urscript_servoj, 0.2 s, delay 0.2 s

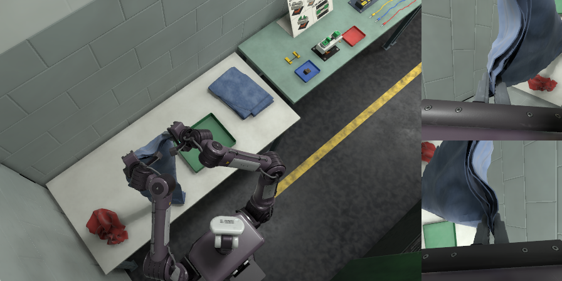R joints 165 20 -110 68 -76 41 51, 509 -74 921, 68 30 -67, 70 1 71, 7. L joints 170 5 -129 57 -80 53 46, 515 87 920, 66 -9 -74, -75 0 -67, 7. Torso joints 933. Base. Camera 6 131 2206, 27 -24 -93, -63 -77 1
servoj([2.8786, 0.3486, -1.9273, 1.1931, -1.3328, 0.7159, 0.8923]) # right
rq_move(240) # right
servoj([2.9681, 0.0797, -2.2428, 1.0033, -1.3992, 0.9295, 0.7950]) # left
rq_move(238) # left
set_torso([0.933])
set_base([0.000, 0.000, 0.0000])

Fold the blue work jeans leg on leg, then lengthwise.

servoj([2.8728, 0.3149, -1.9492, 1.1246, -1.3182, 0.7169, 0.8562]) # right
rq_move(243) # right
servoj([2.9541, 0.0646, -2.2506, 0.9560, -1.3699, 0.9076, 0.7938]) # left
rq_move(243) # left
set_base([0.000, 0.000, 0.0001])
